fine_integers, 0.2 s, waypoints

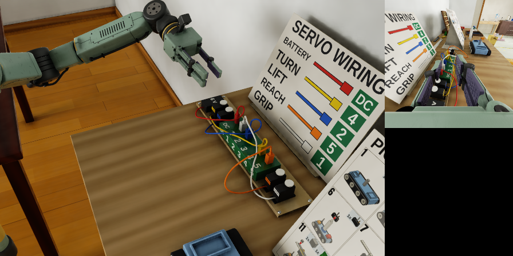R 649 -302 149, -40 -89 -21, -92 40 2, 32. Base. Camera -51 -705 678, 63 41 -66, 54 -84 0
64904,-30182,14935,10297,-15447,8045,3183,0,0,0

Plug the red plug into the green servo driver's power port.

63476,-29434,17735,10225,-15491,8030,5484,-35,-26,0
